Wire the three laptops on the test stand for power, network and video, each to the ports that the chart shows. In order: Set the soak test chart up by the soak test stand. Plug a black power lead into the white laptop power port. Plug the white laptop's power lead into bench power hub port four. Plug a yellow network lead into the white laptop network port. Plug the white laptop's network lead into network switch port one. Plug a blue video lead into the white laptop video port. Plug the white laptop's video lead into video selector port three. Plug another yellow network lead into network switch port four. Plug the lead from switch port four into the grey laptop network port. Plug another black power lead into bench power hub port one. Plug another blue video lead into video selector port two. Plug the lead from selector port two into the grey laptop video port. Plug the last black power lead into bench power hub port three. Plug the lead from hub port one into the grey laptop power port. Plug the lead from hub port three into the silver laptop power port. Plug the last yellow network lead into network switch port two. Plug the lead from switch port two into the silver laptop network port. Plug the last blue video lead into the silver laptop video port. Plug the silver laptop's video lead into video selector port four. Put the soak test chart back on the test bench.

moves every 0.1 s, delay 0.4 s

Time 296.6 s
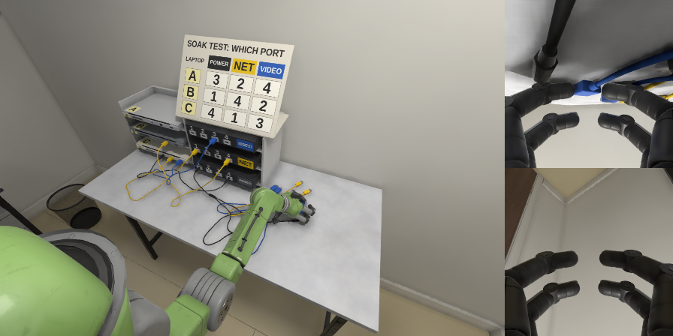C541 R642600293553578531449501586020t518482631i518518630m482518631r482482631e577614244 L552670386569561540450499587025t518519630i518479630m482483631r482517630e475631292 E525541

Lm500505500r500495500
Lm500505500r500495500
Lm500505500r500495500
Lm500505500r500495500
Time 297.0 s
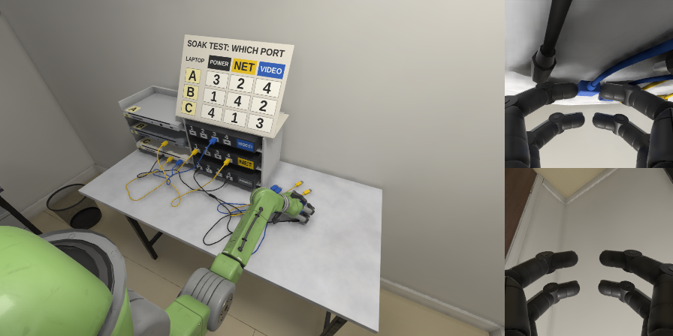C541 R642600293553578531449501586020t518482631i518518630m482518631r482482631e577614244 L552670386569561540451499587019t518517631i518482630m482489631r482511630e475631291 E525541

Lm500506499r500494499
L499501498t500498500i500500501m500503498r500497498
L499498498t500492498i500508497m500510493r500490493
L499493498t500487494i500515492m500518486r500483487
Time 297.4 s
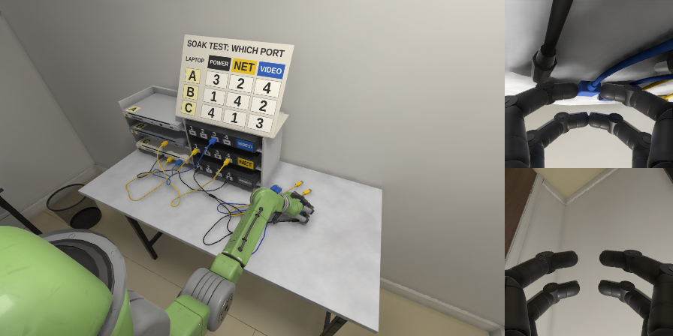C541 R642600293553578531449501586020t518482631i518518630m482518631r482482631e577614244 L552670386569561540451499587020t518518630i518482630m482494631r482507631e475631291 E525541

L499487499t500487494i500517491m500519486r500481486
L499484499t500493497i500512495m500514491r500486492
L499485499t500495498i500510496m500511494r500489494
L500491499
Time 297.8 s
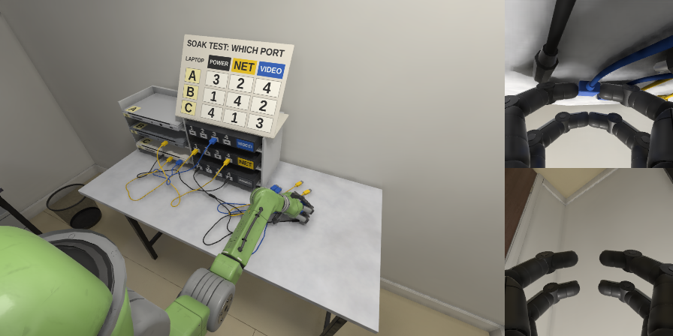C541 R642600293553579531449501586020t518482631i518518630m482518631r482482631e577614244 L552670386568561540451499587016t518515630i518483630m482495632r482506631e474631291 E525541

L500496500
hold
hold
hold
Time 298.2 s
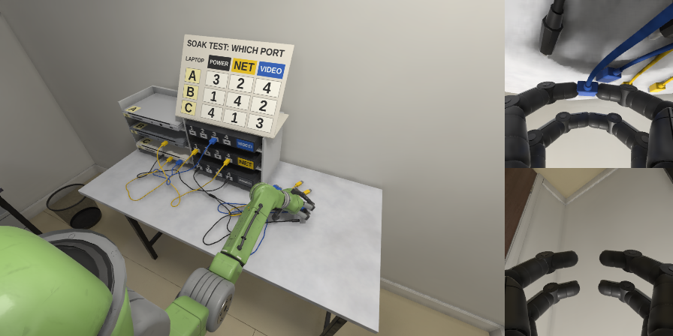C541 R642600293553578531449501586020t518482631i518518630m482518631r482482631e577614244 L552664385568561540451499587015t518513630i518482630m482495631r482505631e474630291 E525541

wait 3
L505499496500501500500
L512498491500503500500
L522495484500505500500
L530493479500507500500
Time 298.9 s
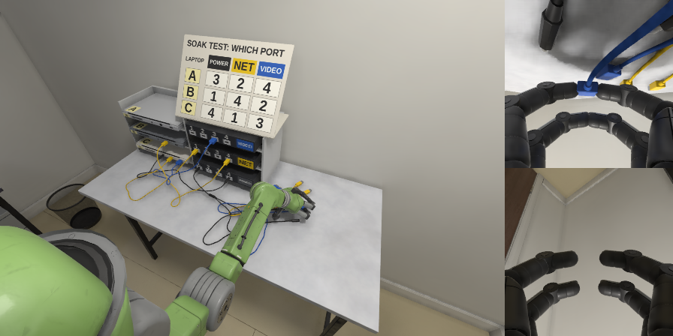C541 R642600293553578531449501586020t518482631i518518630m482518631r482482631e577614244 L552664386569561540451499587015t518513630i518482630m482495631r482505631e474630291 E525541

L536493475500508500500
L537495474500508500500
L537495474500508500500
L537493474500509499500
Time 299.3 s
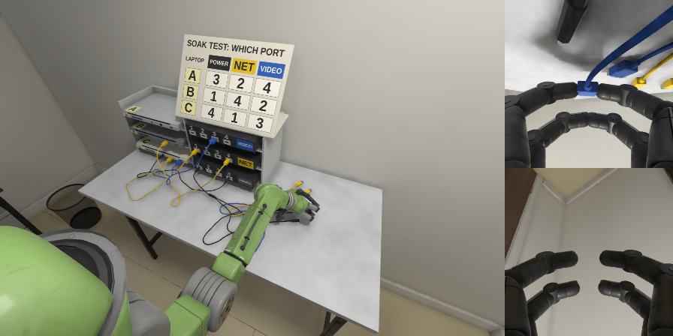C541 R642600293553578531449501586020t518482631i518518630m482518631r482482631e577614244 L557663382570561537454499589015t518514630i518482630m482495631r482505631e476630290 E525541

L537494474500509499500
L537496474499509500500
L538496473499509500500
L539494473500508500500t500494497m500513492r500488493
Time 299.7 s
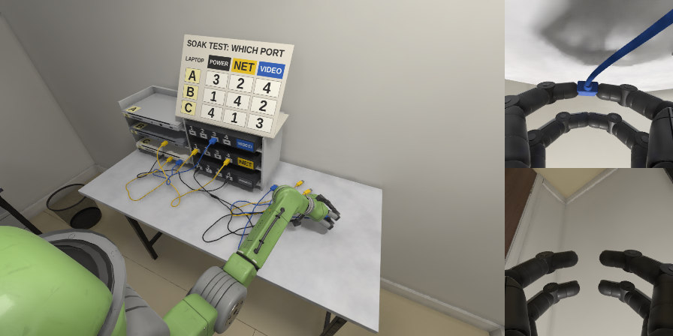C541 R642600293553579531449501586020t518482631i518518630m482518631r482482631e577614244 L573661371573561529465499594015t518514630i518482630m482495631r482505631e481628290 E525541

L538494473500508500500t500495497m500512493
L538493473500509499500
L537493472500509499500
L537492473500508500500i500509496r500489493
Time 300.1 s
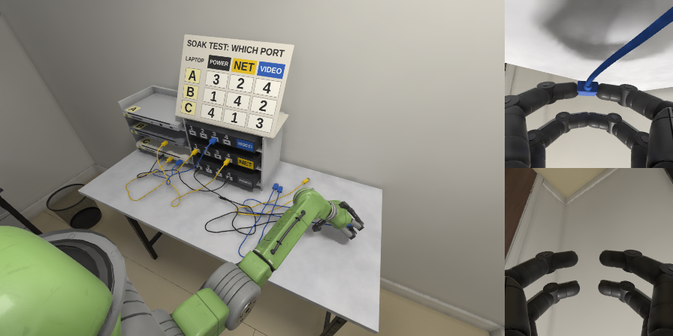C541 R642600293553578531449501586020t518482631i518518630m482518631r482482631e577614244 L590659360577561518477499597015t518514630i518482630m482495631r482505631e489626291 E525541

L537491474500508500500
L537492475500509500500t500494497i500510495m500513492r500488493
L536493476500508500500i500509496m500512493r500489493
L532494477500507499500i500510495m500513492r500488493e526478503
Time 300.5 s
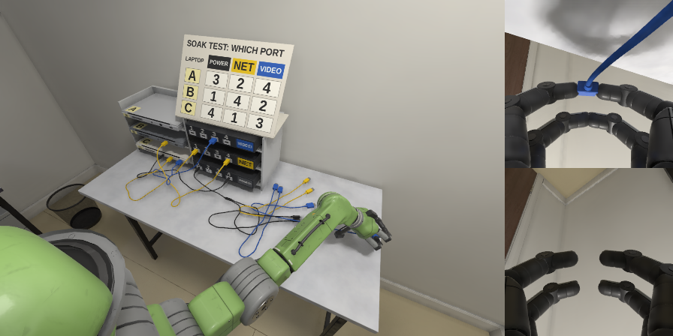C541 R642600293553578531449501586020t518482631i518518630m482518631r482482631e577614244 L607657348579561508490499599015t518514630i518483630m482495631r482505631e498622292 E525541

L523496481500506499500t501492496i500512494m500515490r500486491e519481502
L514497487t501491495i500514493m500516489r500484490e513488501
L506498493500501500500t500492496i500513494m500515490r500485491e507495501
Lt500495497i500509496m500511493r500489493e503498501
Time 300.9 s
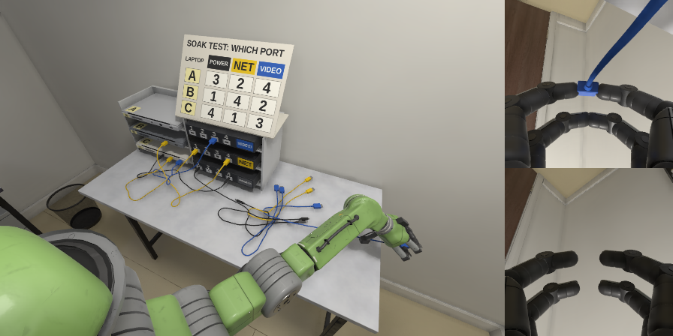C541 R642600293553578531449501586020t518482631i518518630m482518631r482482631e577614244 L623654337579562499502499600015t518514630i518483630m482495631r482505631e509615294 E525541

hold
hold
hold
E499500
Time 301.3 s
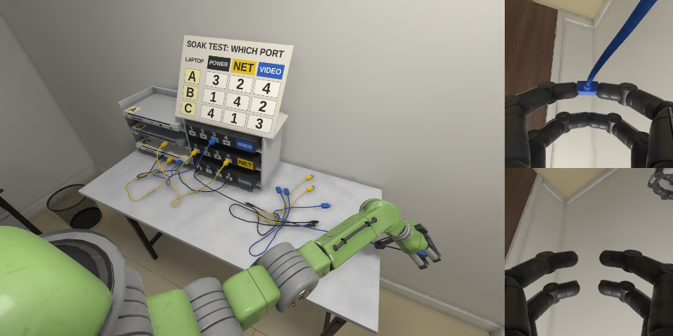C541 R642601293553579531449501586020t518482631i518518630m482518631r482482631e576614244 L631654331579561494508499600014t519513630i518483630m482495631r482505631e515610294 E525541

E487502
E466505
E437510
E407515
E380519
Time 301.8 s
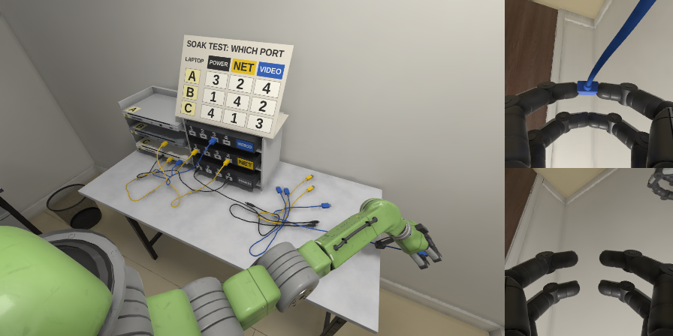C541 R642601293553579531449501586020t518482631i518518630m482518631r482482631e576614244 L631653331579561494508500600015t519514630i518483630m482495631r482505631e515610294 E525541

E358522
E342524
E334526
E332526
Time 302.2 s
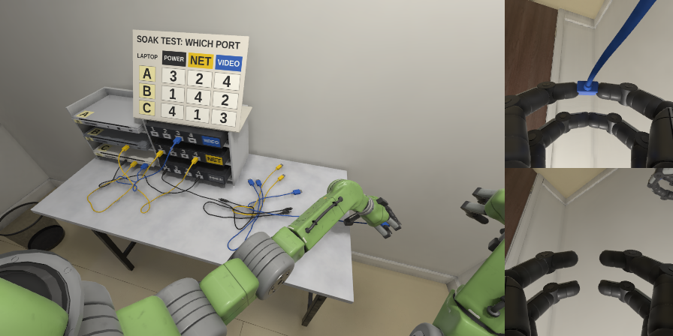C543 R624600322545579542431501573020t518482631i518518630m482518631r482482631e571613260 L605653357578561511486500599015t519514630i518483630m482495631r482505631e500609296 E512543

E338526
E351523
E371520
E396516
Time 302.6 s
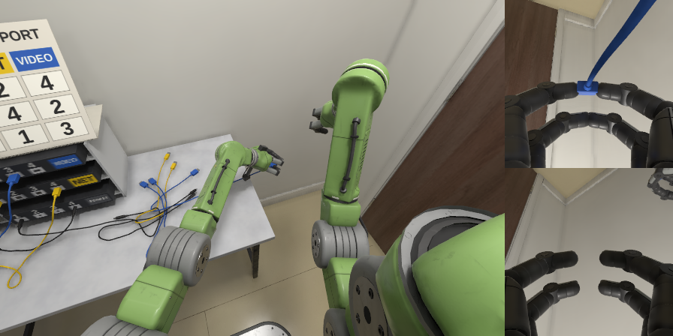C549 R543598380511579561401501517020t518482631i518518630m482518631r482482631e537611298 L507651396556561556430500571015t519514630i518483630m482495631r482505631e459607284 E476549

E426512
hold
hold
hold
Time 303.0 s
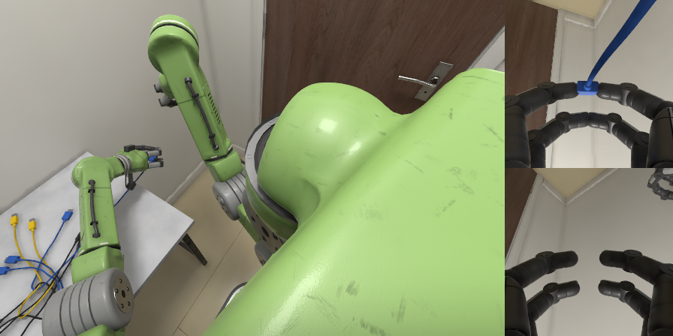C555 R441596377471579555412501453020t518482631i518518630m482518631r482482631e487609309 L402649367510561578401500513015t519514630i518483630m482495631r482505631e434605250 E438555

hold
hold
Li501509496
Li501509496
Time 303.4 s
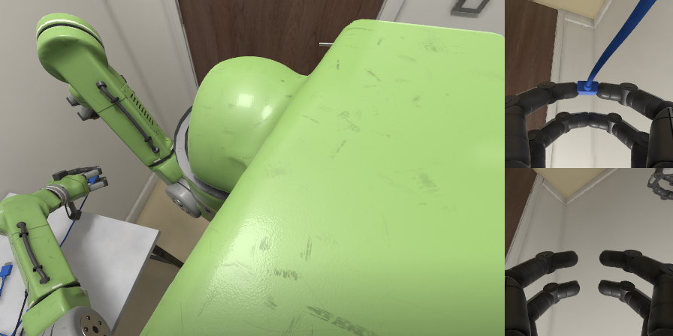C557 R407595358458579546426501432020t518482631i518518630m482518631r482482631e468608304 L371648340490561578401500488015t519514630i518483630m482495631r482505631e431604233 E423557

Li501509496 E501500
Li501509496 E514498
Li502509496 E537494
Li502509496 E566489
Li502509496 E596485
Li502509496 E622481
Li502509496 E644478
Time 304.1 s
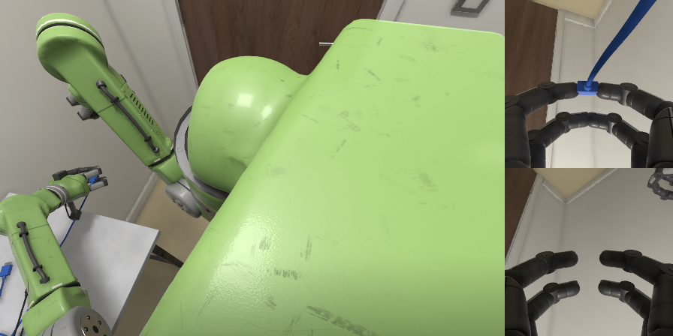C557 R409595360459579547425501434020t518482631i518518630m482518631r482482631e469609304 L374648342491561579401500490015t519514630i518483630m482495631r482505631e431604235 E424557

Li502509496 E659475
Li502509496 E667474
Li502509496 E667473
Li502509496 E661475
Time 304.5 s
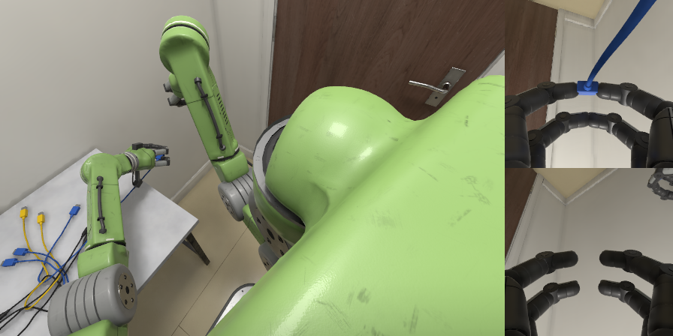C553 R468596384482579559405501469020t518482631i518518630m482518631r482482631e501610309 L429649382524561575405500530015t519514630i518483630m482495631r482505631e438606261 E448553

Li502509496 E647477
Li502509496 E627480
Li502509496 E601484
Li502509496 E570489
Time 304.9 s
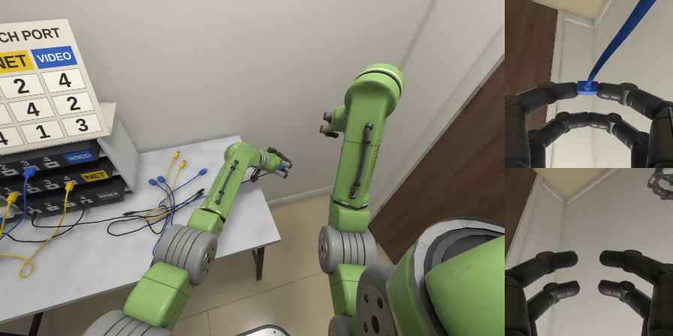C547 R576598366525579557408501539020t518482631i518518630m482518631r482482631e552612287 L544651390567561542447500585015t519514630i518483630m482495631r482505631e473608291 E489547

Li502509496 E540494
Li502509496
Li502509496
Li503509496
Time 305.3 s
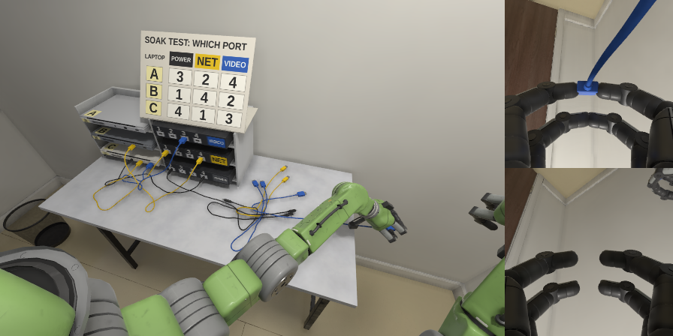C542 R635600306550579536441501580020t518482631i518518630m482518631r482482631e575614251 L620653343579561502498500600015t519514630i518483630m482495631r482505631e508610295 E519542

Li503509496
Li503509496
Li503509496
Li503509496 B500499500
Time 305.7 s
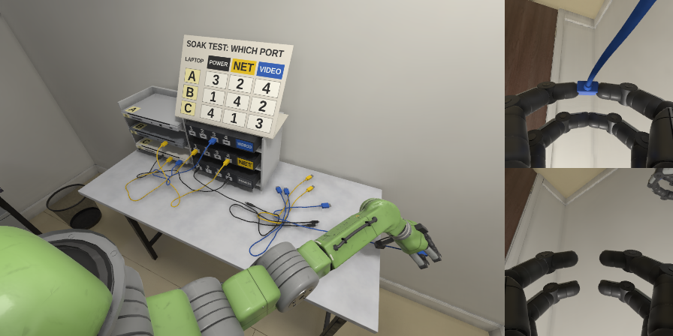C541 R642601292553579531449501586020t518482631i518518630m482518631r482482631e576614244 L631653331579561494508500600015t519514630i518483630m482495631r482505631e515610294 E525541

Li503509496 B500493500
Li503509496 B500483500
Li503509496 B500471500
Li503509496 B500461500
Li503509496 B500453500
Lt499494497i503509496 B500448500
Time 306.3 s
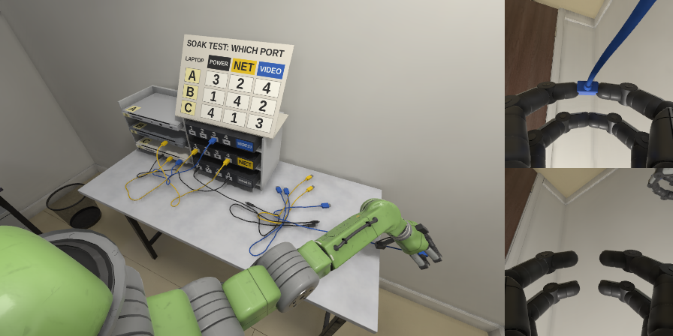C541 R642600292554578531449501586020t518482631i518518630m482518631r482482631e577614243 L631653330579561494508500600015t519514630i518483630m482495631r482505631e516610293 E525541

Li503509496 B501445500
Li503509496 B501444501
Li503509496 B500445501
Li503509496 B500449500
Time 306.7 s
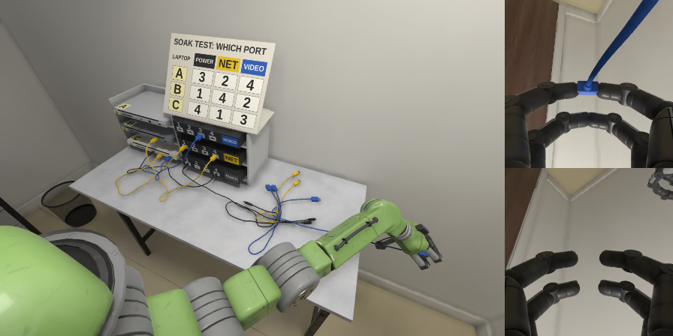C541 R642601292554578531449501586020t518482631i518518630m482518631r482482631e574614245 L631653330579561494508500600015t519514630i518483630m482495631r482505631e513610295 E525541

Li503509496m500512493 B500455500
Lt500493496i503512495m500514491r500486492 B500463500
Lt500491495i503514493m500516489r500484490 B500472500
Li503515493m500517489r500484489 B501482500
